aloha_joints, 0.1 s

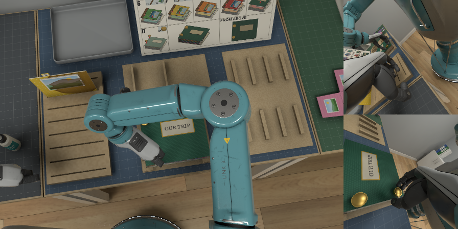R joints 111 13 -108 101 118 -102 -141, 384 -104 60, 0 0 -100, -70 -71 0, 34, tips 15 22 124, 24 71 125, 7 72 125. L joints 116 82 -107 135 114 -57 -45, 345 227 94, 0 0 -100, -1 100 0, 23, tips 16 -20 106, 17 -73 107, 6 -44 74. Torso joints 207. Base. Camera 199 -143 979, 29 -4 -95, -14 -99 0
[2.030, 1.428, -1.872, 2.355, 1.987, -1.003, -0.782, 0.24, 0.016, -0.020, 0.106, 0.017, -0.073, 0.107, 0.006, -0.044, 0.074, 1.929, 0.231, -1.877, 1.757, 2.059, -1.781, -2.462, 0.36, 0.015, 0.022, 0.124, 0.024, 0.071, 0.125, 0.007, 0.072, 0.125, 0.207, 0.000, 0.000, 0.000]

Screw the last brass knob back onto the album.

[2.030, 1.427, -1.872, 2.354, 1.987, -1.003, -0.781, 0.24, 0.016, -0.020, 0.107, 0.016, -0.073, 0.107, 0.007, -0.044, 0.073, 1.929, 0.232, -1.877, 1.757, 2.059, -1.780, -2.462, 0.29, 0.015, 0.025, 0.124, 0.024, 0.067, 0.125, 0.007, 0.068, 0.125, 0.207, 0.000, 0.000, 0.000]
